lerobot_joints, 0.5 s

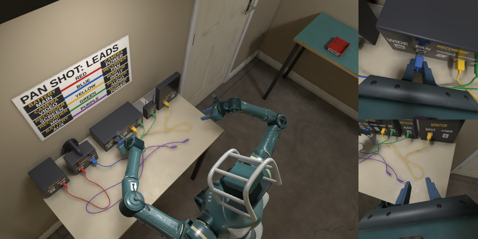R joints 111 82 -82 122 -83 76 17, 434 -301 160, 55 27 -79, 44 -90 0, 38. L joints 109 20 -115 76 -102 56 63, 667 108 46, 61 0 -79, 0 -100 0, 19. Torso joints 255. Base. Camera 89 465 1316, 30 -46 -83, -74 -67 10
{"right_j1.pos": 111.0, "right_j2.pos": 82.1, "right_j3.pos": -82.3, "right_j4.pos": 121.9, "right_j5.pos": -82.8, "right_j6.pos": 76.1, "right_j7.pos": 17.0, "right_grip.pos": 35, "left_j1.pos": 108.8, "left_j2.pos": 20.4, "left_j3.pos": -114.8, "left_j4.pos": 75.9, "left_j5.pos": -102.2, "left_j6.pos": 56.0, "left_j7.pos": 63.2, "left_grip.pos": 17, "t1.pos": 255.0, "forward.pos": 0.0, "left.pos": 0.0, "turn_left.pos": 0.0}

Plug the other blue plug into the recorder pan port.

{"right_j1.pos": 111.0, "right_j2.pos": 82.0, "right_j3.pos": -82.4, "right_j4.pos": 121.9, "right_j5.pos": -82.8, "right_j6.pos": 76.0, "right_j7.pos": 17.0, "right_grip.pos": 35, "left_j1.pos": 107.7, "left_j2.pos": 18.9, "left_j3.pos": -114.4, "left_j4.pos": 72.3, "left_j5.pos": -101.3, "left_j6.pos": 55.6, "left_j7.pos": 61.0, "left_grip.pos": 0, "t1.pos": 255.0, "forward.pos": 0.0, "left.pos": 0.0, "turn_left.pos": 0.0}
